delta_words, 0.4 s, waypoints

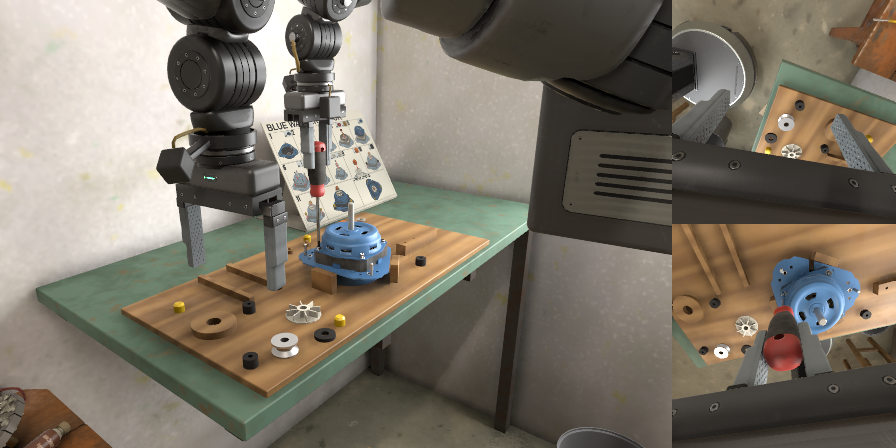R -36 181 900, 1 100 -1, 66 0 75, 31. L -117 225 522, 0 100 0, -84 0 54, 110. Base. Camera 430, 0 32 95, 100 1 0

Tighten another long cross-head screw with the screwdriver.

R down 2 away 1 cw 53 close 31 L left 1 down 1 tipaway 0 B500500500
